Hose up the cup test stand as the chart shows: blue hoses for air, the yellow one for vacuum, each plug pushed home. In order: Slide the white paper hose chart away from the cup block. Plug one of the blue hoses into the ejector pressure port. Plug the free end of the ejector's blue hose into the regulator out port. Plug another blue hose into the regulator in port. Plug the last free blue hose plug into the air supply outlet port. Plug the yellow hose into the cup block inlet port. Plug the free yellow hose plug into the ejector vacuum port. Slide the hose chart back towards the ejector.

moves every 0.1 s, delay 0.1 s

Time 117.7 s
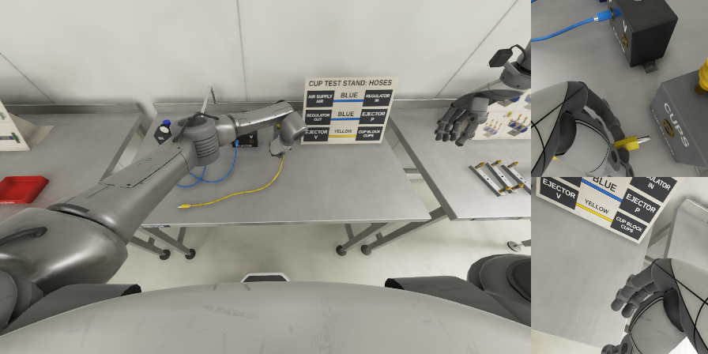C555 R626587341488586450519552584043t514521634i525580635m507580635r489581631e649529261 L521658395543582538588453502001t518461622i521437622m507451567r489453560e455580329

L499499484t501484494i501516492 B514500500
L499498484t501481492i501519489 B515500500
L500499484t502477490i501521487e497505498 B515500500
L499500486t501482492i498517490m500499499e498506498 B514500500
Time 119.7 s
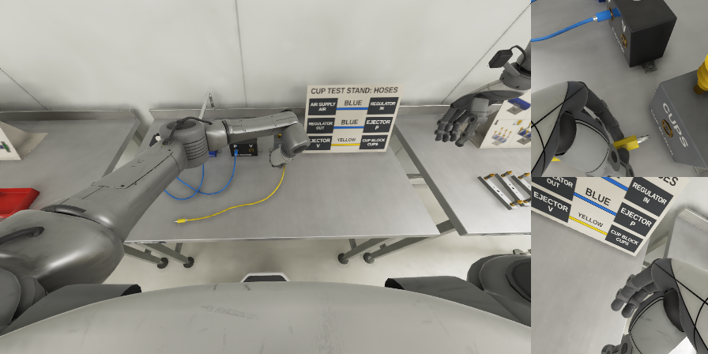C555 R626588341488586450519552584043t514521634i525580635m507580635r489581631e649528261 L521659380543582538588453502000t518461622i520437622m507452568r489453560e448582329

L499499501499499500500t501486495
L500499505497496500500t501485495
L500499509496495500500t501485495
L500499512497496500500t501485494
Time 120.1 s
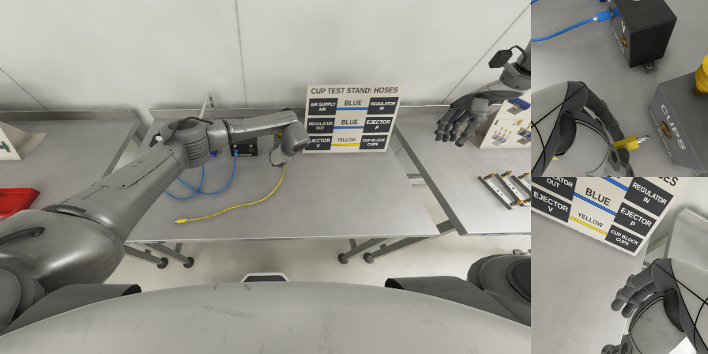C555 R626588341488586450519552584043t514521634i525580635m507580635r489581631e649528261 L521659382542583537588453506000t518461622i520437622m507452568r489453560e450582329

L499498510498497499500t501485494
L499498504t501485494
Lt501485494
Lt501485494
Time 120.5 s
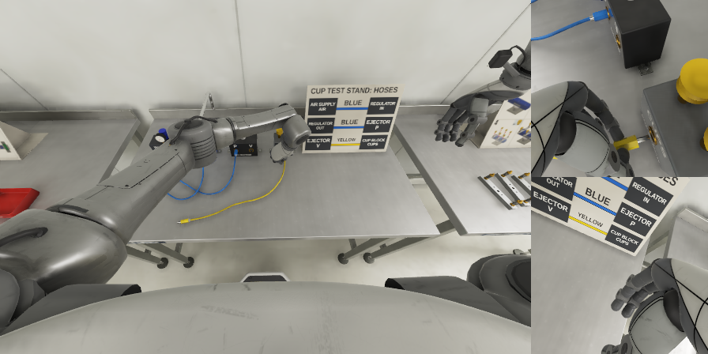C555 R626588341488586450519552584043t514521634i525580635m507580635r489581631e648528260 L521659386541584536587453511000t518461622i520437622m507452568r489453560e453581329

Lt501485494
Lt502485494
L499499500t502485494
L498498502t502485494
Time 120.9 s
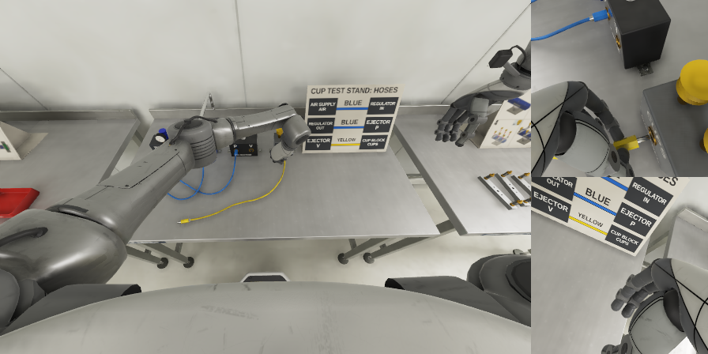C555 R626588341488586450519552584043t514521634i525580635m507580635r489581631e649528261 L521659386541584536587453511000t518461622i520437622m507452568r489453560e453581329

L498498502
L499499502
L499499502
L499498502
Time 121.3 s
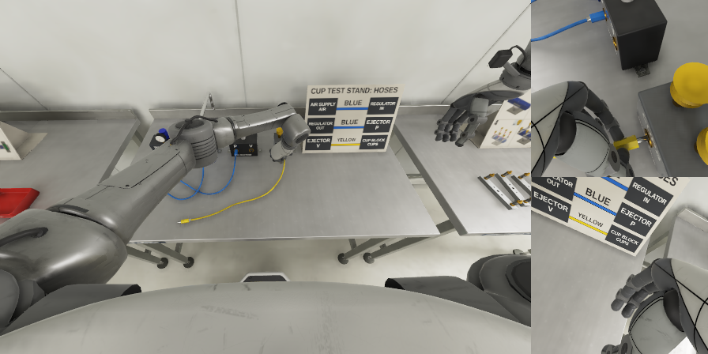C555 R626588341488586450519552584043t514521634i525580635m507580635r489581631e649528261 L521659387541584536587453511000t518461622i520437622m507452568r489453560e454581329

hold
Lt502484493i502515491
Lt503480491i503519489
Lt503477490i503522487
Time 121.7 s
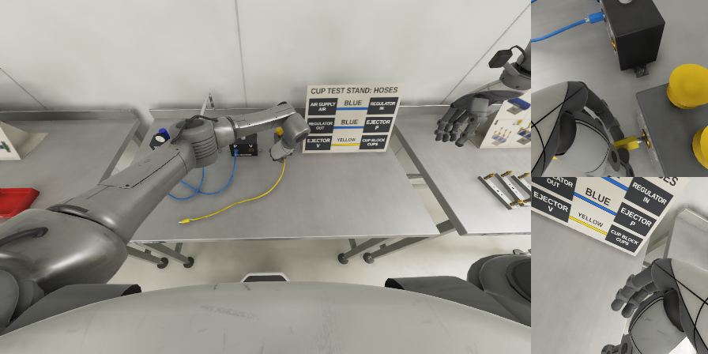C555 R626588341488586450519552584043t514521634i525580635m507580635r489581631e649528261 L521659388541584536587453511000t518461622i521437622m507452568r489453560e454581329

L499499500t503474488i504523485
L499500502t503476489i504521487
L499500504t504473486i506524484
L498499506t504470484i506527481
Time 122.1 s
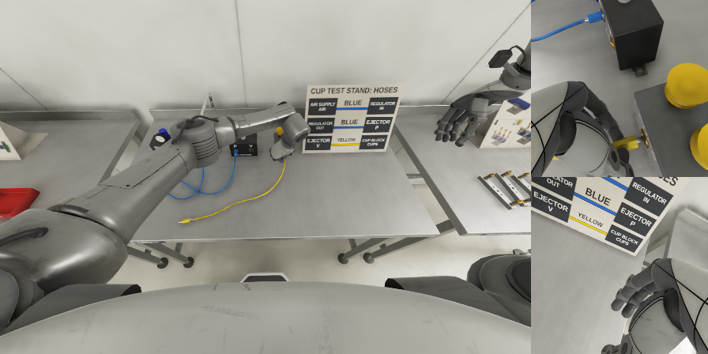C555 R626588341488586450519552584043t514521634i525580635m507580635r489581631e649528261 L521659389541584536587453511000t518460622i520437622m507452568r489453560e455581329

L498499507t504468483i506528480
L499500507t504468483
L498500509t504469484
L497499510t504469484
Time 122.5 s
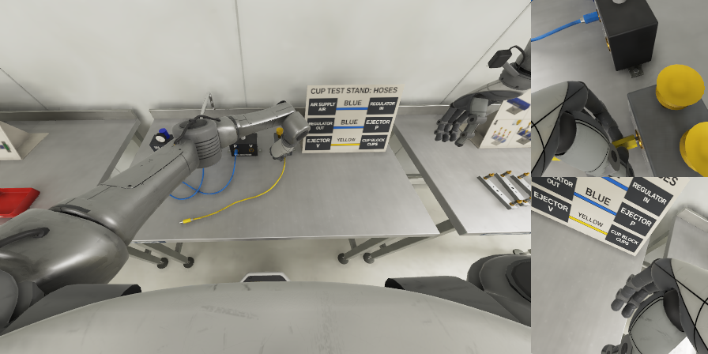C555 R626588341488586450519552584043t514521634i525580635m507580635r489581631e649529262 L521659391541584536587453511000t518460621i519437621m507452568r489453560e456581329

L497499510t504468483i507528481
L497500509t504468483
Lt504469483
Lt504469484
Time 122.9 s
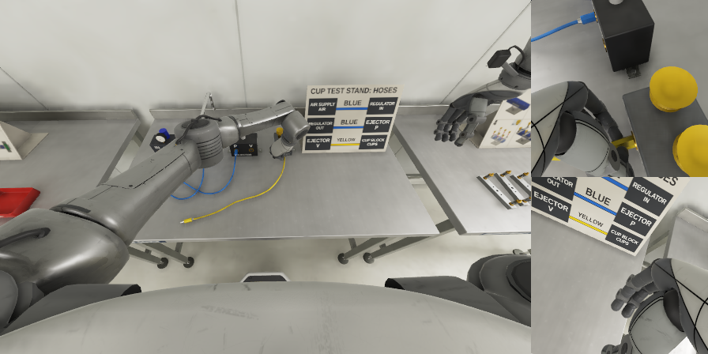C555 R626588341488586450519552584043t514521634i525580635m507580635r489581631e649529262 L521659392541584536587453511000t518460620i519437621m507452568r489453560e458581329

Lt504469484
Lt504469484
L498499503t504469483
L498499501t504469483
L498499499t504469483
L498498497t504469484
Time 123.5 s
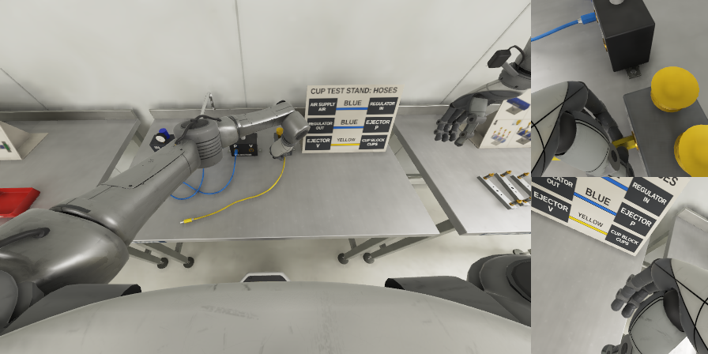C555 R626588341488586450519552584043t514521634i525580635m507580635r489581631e649529262 L521659392541584536587453511000t518460620i519437621m507452568r489453560e457581329

Lt504469483
Lt504468483
Lt504468483i506528481
Lt504468483
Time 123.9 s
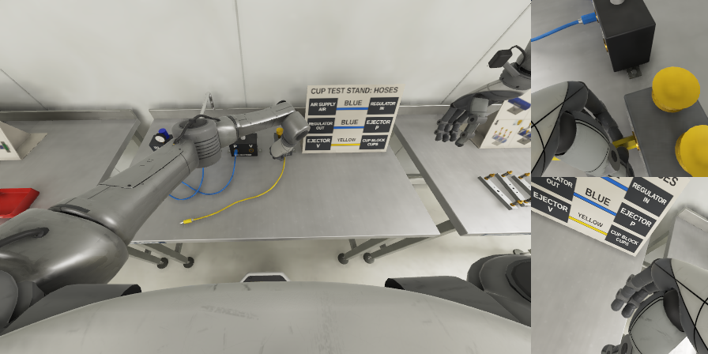C555 R626588341488586450519552584043t514521634i525580635m507580635r489581631e648528260 L521659391541584536587453511000t518460621i519437622m507452568r489453560e456580328

L498499498t502478490i504520489
Lt500495498i500505498
Lt500501500i499500500
hold
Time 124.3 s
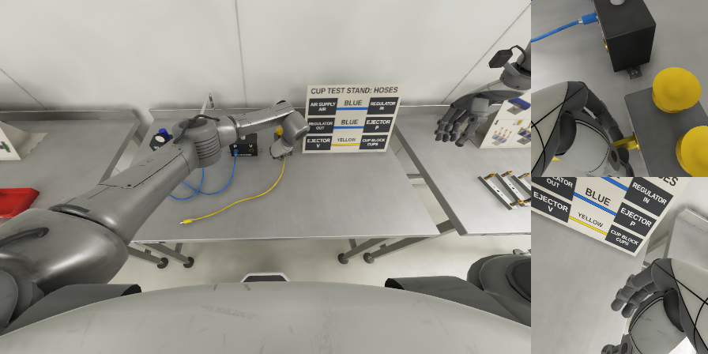C555 R626588341488586450519552584043t514521634i525580635m507580635r489581631e649528260 L521659391541584536587453511000t518461621i519437622m507452568r489453560e456580329

Lt500500499i500500499
Li500499499
Lt500502499i500497499
Lt499508500i499492500m500501505r500502504
Lt499509501i499492501m500501506r500502505
Lt499506501i499496502m500500506r500501506
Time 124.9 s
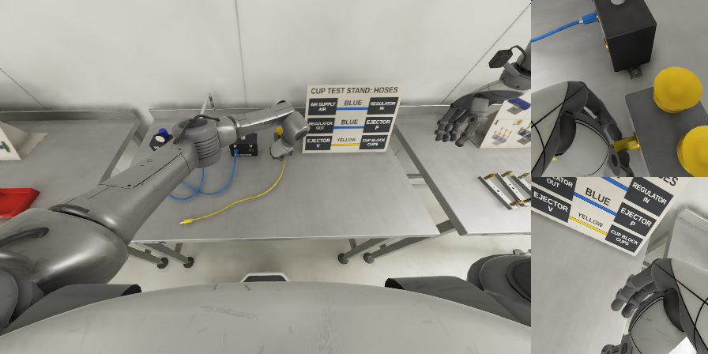C555 R626588341488586450519552584043t514521634i525580635m507580635r489581631e649528260 L521659391541584536587453511007t517466621i518431622m507452569r489453561e456580329

L498496498m500500506r500501506
L495490494m500500506r500501505
L492483490r500502504
L492480488
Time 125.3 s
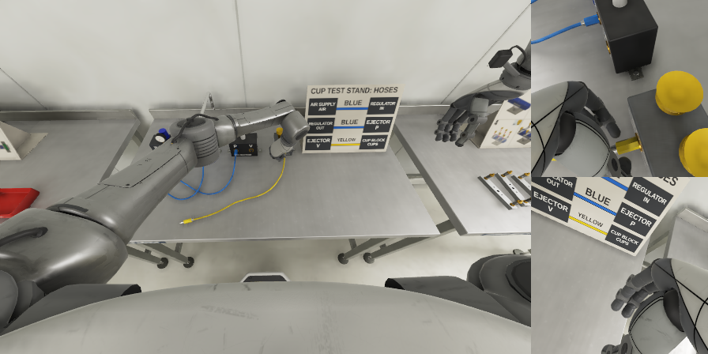C555 R626588341488586450519552584043t514521634i525580635m507580635r489581631e648528260 L520657390541584536587453511015t516471622i518427624m507453578r489456569e454580329

L493477486
L497470484m500500501
L499465483
L500469484
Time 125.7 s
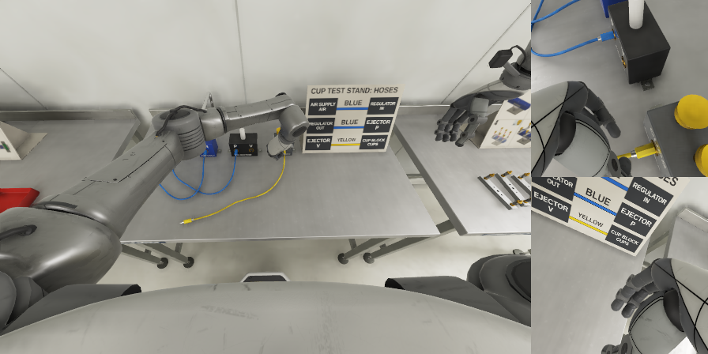C555 R626588341488586450519552584043t514521634i525580635m507580635r489581631e649528260 L518647384541584537587453511015t516471622i518427624m507453580r489457571e446575332

L500477488
L499487493
hold
hold
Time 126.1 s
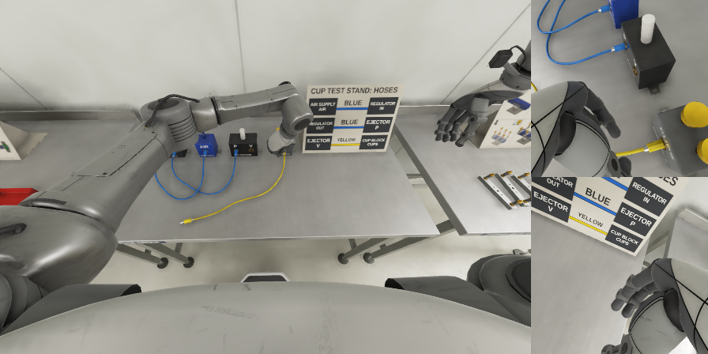C555 R626588341488586450519552584043t514521634i525580635m507580635r489581631e649528261 L518637379541584536587453511015t516471622i518427624m507453580r489457571e443570333

hold
L497500498500499500500
L490503496499496499500
L479507492498490498500e486500500
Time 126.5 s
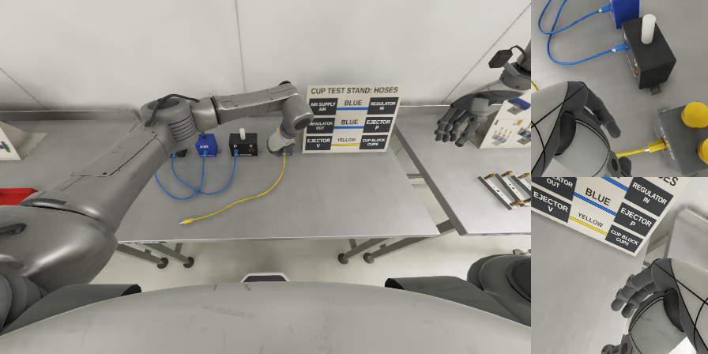C555 R626588341488586450519552584043t514521634i525580635m507580635r489581631e649528260 L518637379540584536587453512015t516471622i518427624m507453580r489457571e443570333

L466512486497483498500e478495501
L452518478495477498500e470492501
L439522470492470499500e461490499
L428523460489464501500e455489496
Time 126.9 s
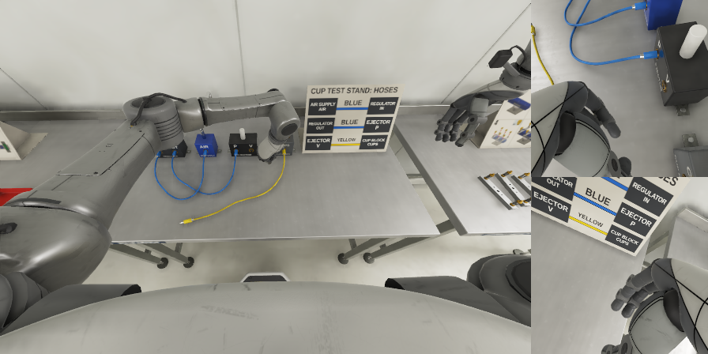C555 R626588341488586450519552584043t514521634i525580635m507580635r489581631e649528261 L504643374534584542580451534015t516471622i518427624m507453580r489457571e432569333

L421523450487459503500e452486493
L418520440486455506500e452485490
L419514433485453510500e453485487
L425507429484453513500e456486485
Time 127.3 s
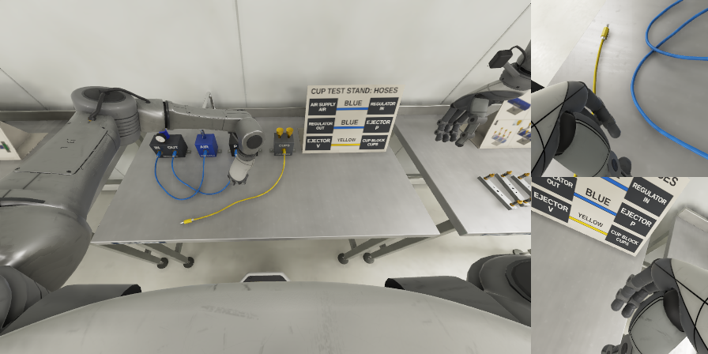C555 R626588341488586450519552584043t514521634i525580635m507580635r489581631e649528260 L470653352505592540546463581015t516472622i518427624m507453580r489457571e410563330

L437500432485456514500e461488484
L450496439486462513500e467491484
L463494450488469512500e476493487
L477494465491478509500e485497491
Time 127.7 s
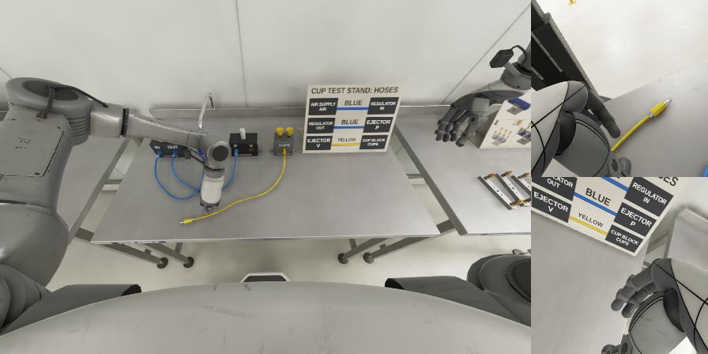C555 R626588341488586450519552584043t514521634i525580635m507580635r489581631e649528261 L441654323469594512491485598015t516472622i518427624m507453580r489457571e392556323

L488496481495489505500e492500495
L495499493497496502500e498500499
hold
hold
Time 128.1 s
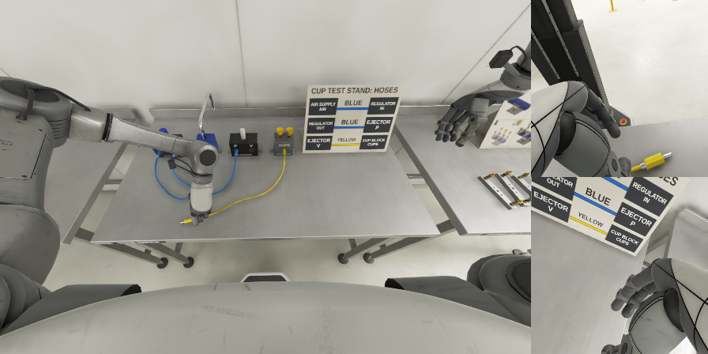C555 R626588341488586450519552584043t514521634i525580635m507580635r489581631e649529261 L435652313460592497472491595015t516472622i518427624m507453580r489457571e388554320

hold
hold
L492508498
L485518498
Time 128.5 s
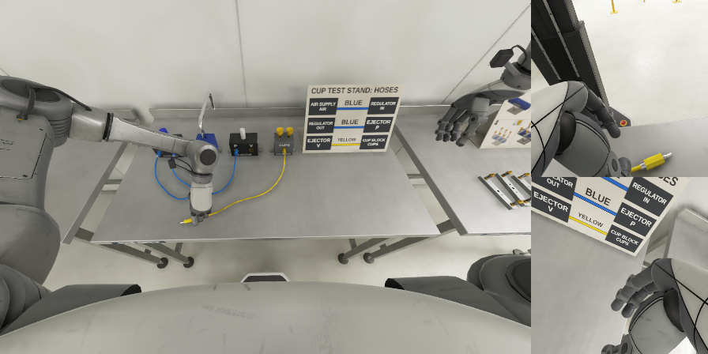C555 R626587341488586450519552584043t514521634i525580635m507580635r489581631e649528261 L434653313460592496472492596015t516472622i518427624m507453580r489457571e388554320

L481523499501500499500
L480524499
L485520498
L492516498
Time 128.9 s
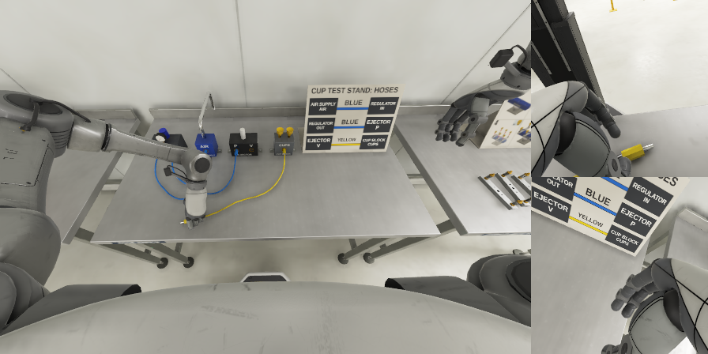C555 R626587341488586450519552584043t514521634i525580635m507580635r489581631e649528261 L427663312460592496471492595015t516472622i518427624m507453580r489457571e385559318

L496513499
L498511499
L499506499
hold
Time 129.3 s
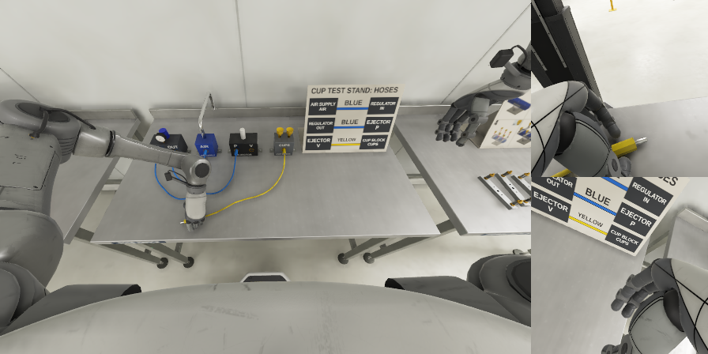C555 R626588341488586450519552584043t514521634i525580635m507580635r489581631e649528261 L425668312460592496471492595014t516472622i518429622m507453580r489457571e385563317

Li499498502
hold
Lt500499500i499499502
Lt501496501i500502502
hold
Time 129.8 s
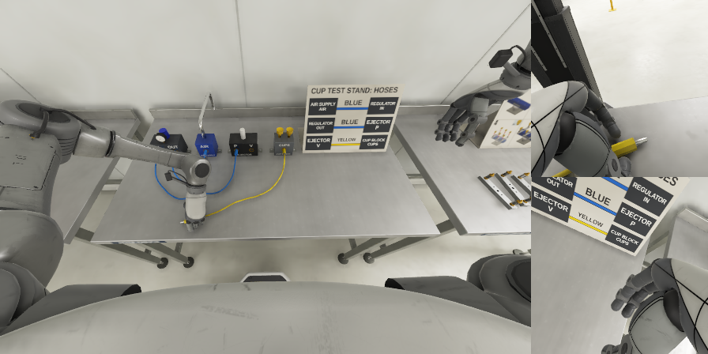C555 R626588341488586450519552584043t514521634i525580635m507580635r489581631e649529261 L425668312461592496471492595014t516471622i518429622m507453580r489457571e385563317

Lt501496500i500502501
Lt501495500i500503502
Lt501495500
Lt501495500i500502502
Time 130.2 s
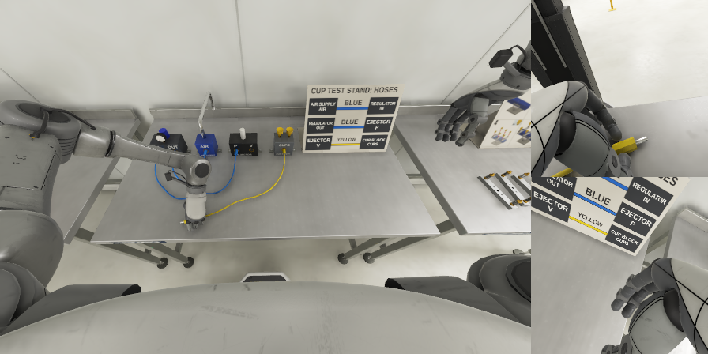C555 R626588341488586450519552584043t514521634i525580635m507580635r489581631e649529261 L425668312461592496471492595007t517466622i519433622m507453580r489457571e385563317

Lt501495500i500503501
Lt500494498i500504499m500500499
Lt502482492i503516492m500500497r500499498
Lt504470484i506526482m500500496r500500497
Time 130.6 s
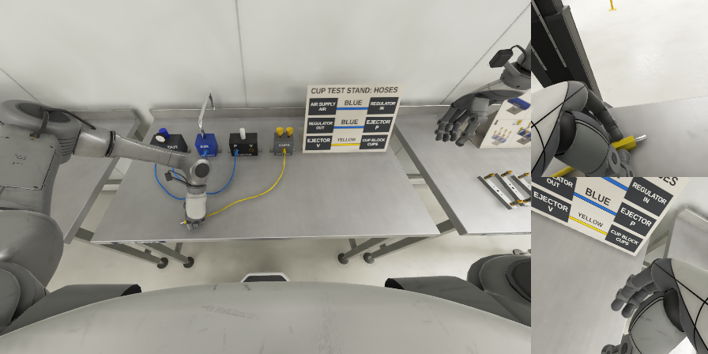C555 R626588341488586450519552584043t514521634i525580635m507580635r489581631e649529261 L425668312461592496471491595002t518462622i519436623m507453580r489457571e385563317

Lt504468482i506528480r500500497
L500499500t503468484i505528481m500500497r500500497
L503488500t504469484m500500497r500500497
L506476501t503471486i506527483m500500497r500500497
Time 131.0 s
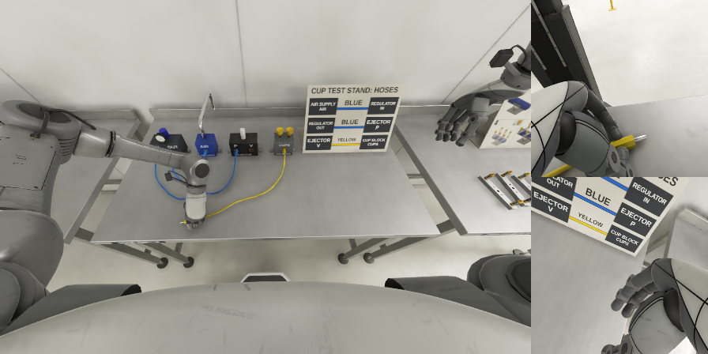C555 R626587341488586450519552584043t514521634i525580635m507580635r489581631e649528261 L425668312461592497471491595000t518460621i519437621m507453576r489457567e385563317

L507472503500501500500t502476489i504523487m500500497r500499497
L509474505500504500500t501481492i503518490m500500497r500499497
L514478510499510500500t501485494i503514493m500500497r500499497
L519482517499517500500t501483493i502516491m500500497r500499497
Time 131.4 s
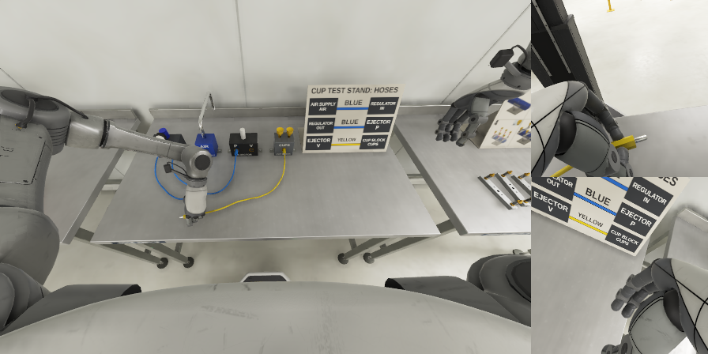C555 R626587341488586450519552584043t514521634i525580635m507580635r489581631e649528261 L429658314461592498474491596000t518460621i521437622m507453572r489456563e385557318

L523485522499522500500t502479492i501520489m500499497
L525486524499524500500t501484494i497515492r500499498
L526486524499525500500t502483493i498516491r500498499
L525486524499526500500t502484493i503515492
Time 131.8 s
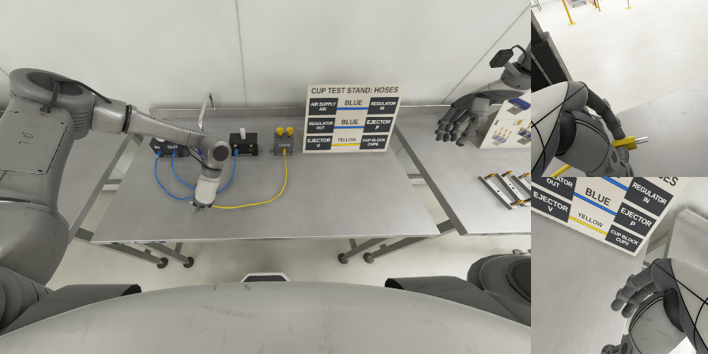C555 R626588341488586450519552584043t514521634i525580635m507580635r489581631e649528261 L439651324462592508505493600000t518461622i519437622m507452568r489455560e399553326

L525488524499526500500t502484493e542490515
L525491524499526500500t502481492i504518490
L525493524500526501500t503478490i503521487
L525495525500526501500t503474488i504524485
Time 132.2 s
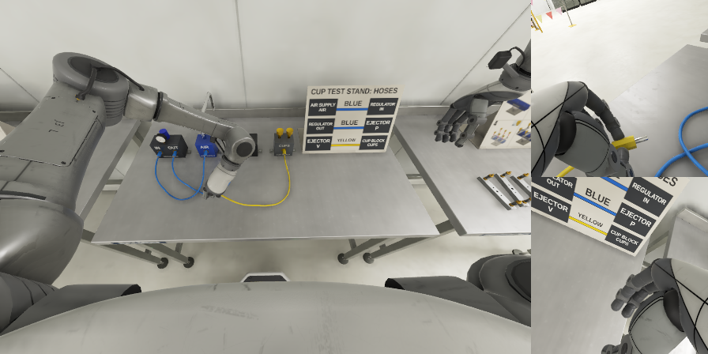C555 R626588341488586450519552584043t514521634i525580635m507580635r489581631e649529261 L450647335468593520543495590000t518461622i520437622m507452568r489453559e416550333

L524498525500525500500t504471485i506526482
L524500525500525500500t504469483i507529480
L524502524499526501500t504469483
L524505525500526501500t504469484
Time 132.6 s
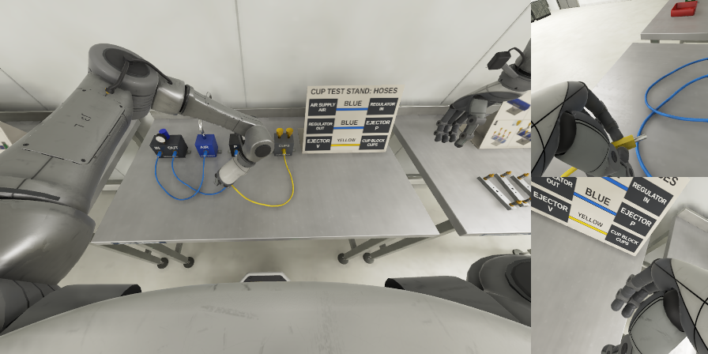C555 R626588341488586450519552584043t514521634i525580635m507580635r489581631e649529261 L462646347477593530574497567000t518460621i519437622m507452568r489453559e430548335

L524507525500526500500t504470484i507529479
L524508526500526500500t504470484
L523509527500526501500t504470484
L522511528501524501500t504470484
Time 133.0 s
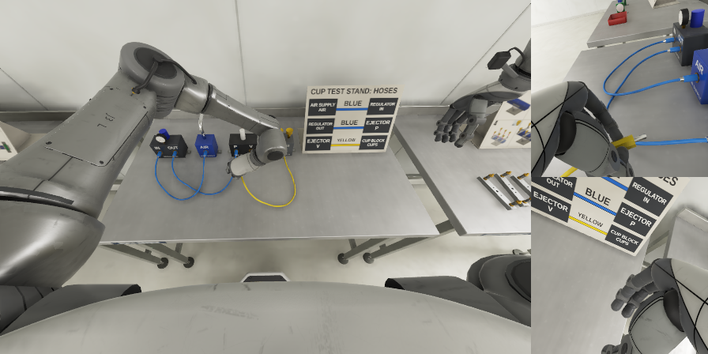C555 R626588341488586450519552584043t514521634i525580635m507580635r489581631e649529261 L473649359489593535594499533000t518460621i519437622m507452568r489453559e443548336

L516514529501519500500t504470484
L510516529501513499500t504470484
L504517526501507499500t504470484
L499515521t504470484
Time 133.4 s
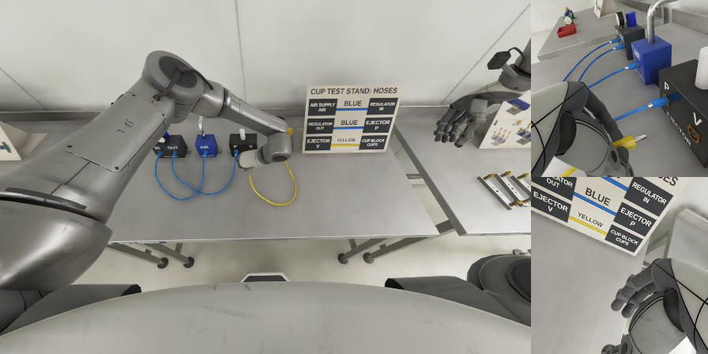C555 R626588341488586450519552584043t514521634i525580635m507580635r489581631e649529261 L482655373498593536600500505000t518460621i519437622m507452568r489453559e450552335

L498509511t504470484
Lt504470484
Lt503472486i506528481
Lt502477489i505524485m500499499
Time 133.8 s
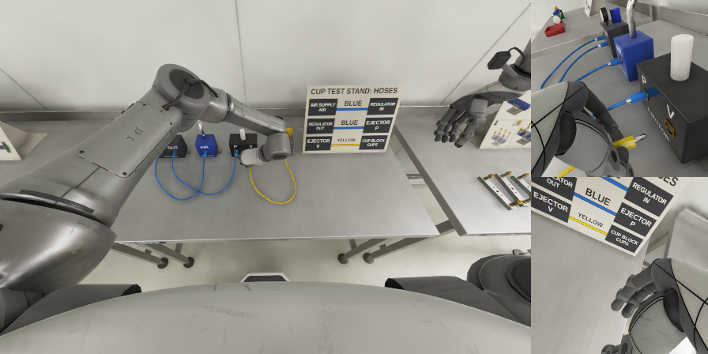C556 R626588341488586450519552584043t514521634i525580635m507580635r489581631e649528260 L482659378499593537600500503000t518460621i519437622m507452568r489453559e452556335

L499500501t501482493i504519489m500499498r500499499
L500500508500499500500t500487496i502514493
L500500514500498500500t501487496
L500500515500498500500t501486495m500500501r500501500
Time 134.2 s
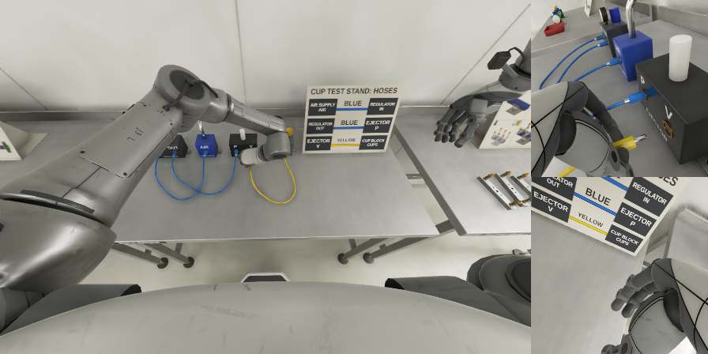C555 R626588341488586450519552584043t514521634i525580635m507580635r489581631e649529261 L482659380499593537600500504001t518461622i519437622m507451566r489452559e453557335

L499500512t501482492i503517490r500501501
Lt502479490i505520488
Lt501484493i501516491
L499498499t501487495i498514493
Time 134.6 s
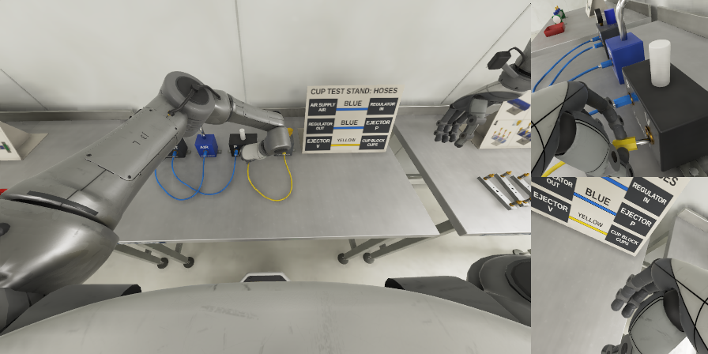C556 R626588341488586450519552584043t514521634i525580635m507580635r489581631e649529260 L482660385498593536600500505000t518460622i524437622m507451567r489453560e454559334

Lt501487495
Lt501486495
Lt501486495m500501501
Lt501486495
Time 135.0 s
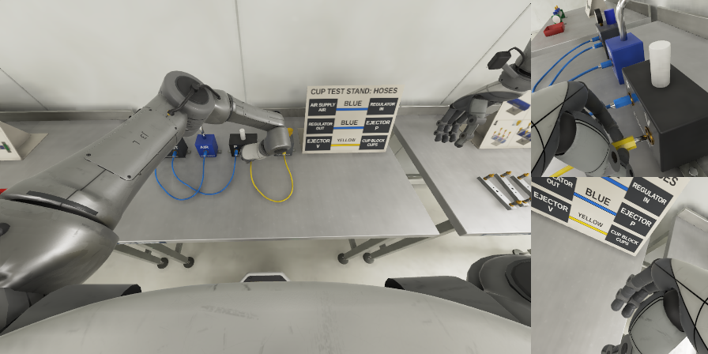C555 R626588341488586450519552584043t514521634i525580635m507580635r489581631e649529261 L482660386498593537600500505001t518461622i519437622m507451567r489453560e454559334

Lt501486495
L499499500499497500500t501486494
L499499501498494500500t501486494
L499500501499495500500t501486494
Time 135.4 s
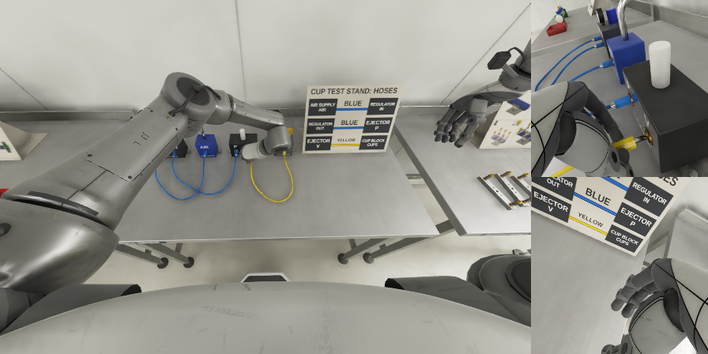C555 R626588341488586450519552584043t514521634i525580635m507580635r489581631e649529261 L482660386497593536600500508001t518461622i519437622m507452568r489453560e455559334

L499499502t501486495
L499499502t501486495
L499499502t501486495
Lt501486495
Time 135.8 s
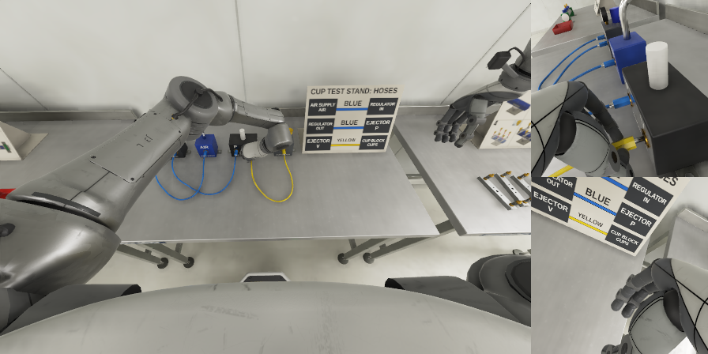C555 R626588341488586450519552584043t514521634i525580635m507580635r489581631e649529261 L482660387496594535599501511001t518461622i519437622m507452568r489453560e456561333

Lt501486495
Lt501486494
Lt501486494i503514492
Lt501484494i503516491
L498499501t502479491i504520488
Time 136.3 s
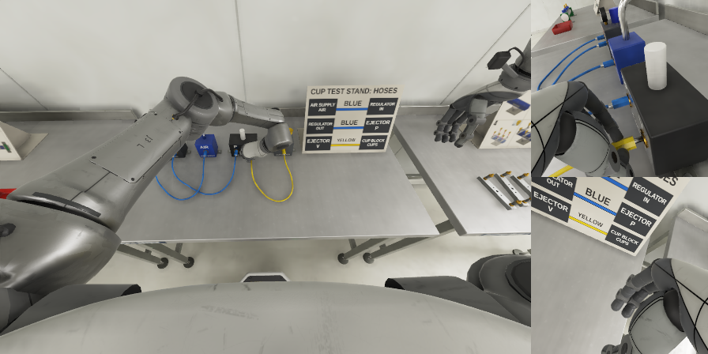C555 R626588341488586450519552584043t514521634i525580635m507580635r489581631e649529261 L482660388496594535599501511001t518461622i519437622m507452568r489453560e456561334

L498499504t502475489i505522486
L498499505t503472487i506525483
L498499507t503470485i506527481
L498499508t504468483i507528479
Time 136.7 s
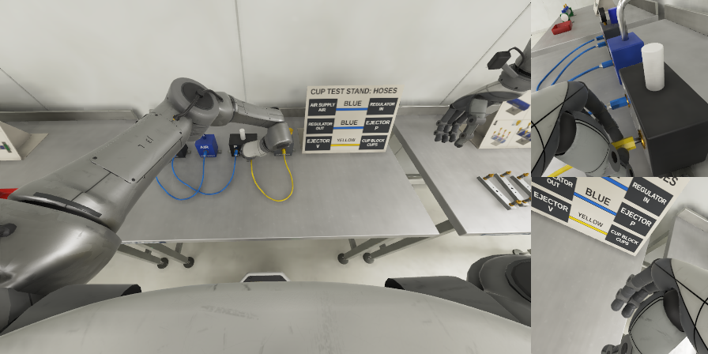C555 R626588341488586450519552584043t514521634i525580635m507580635r489581631e649529261 L482660389496594535599500511000t518461622i519438622m507452568r489453560e456562334

L498499508t503469483
L498499509t503469484
L498499511t503469485
Lt504469484i507528481
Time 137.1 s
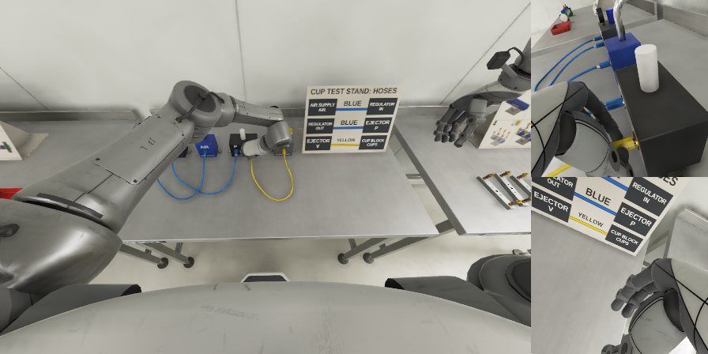C555 R626588341488586450519551584043t514521634i525580635m507580635r489581631e649529262 L482660391496594535599500511000t518460620i519438621m507452568r489453560e457563334

L498499507t504468483i506528481
Lt504469484
Lt504469484
Lt503469484
L498498504t504469484
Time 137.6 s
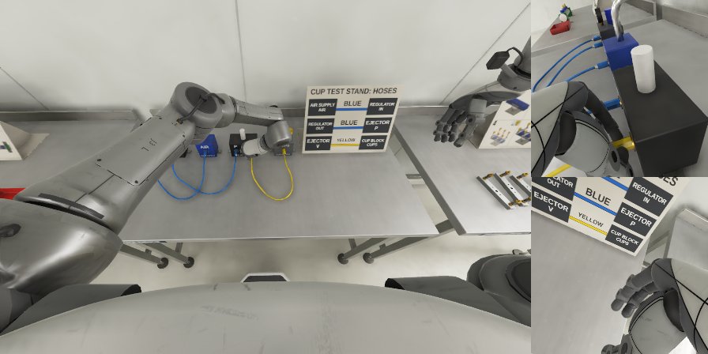C555 R626588341488586450519551584043t514521634i525580635m507580635r489581631e649529262 L482660392496594535599500511000t518460620i519437621m507452568r489453560e458564334

L498498502t504469484
L498498500t504469484
L499498498t504469484
L499498497t504469484
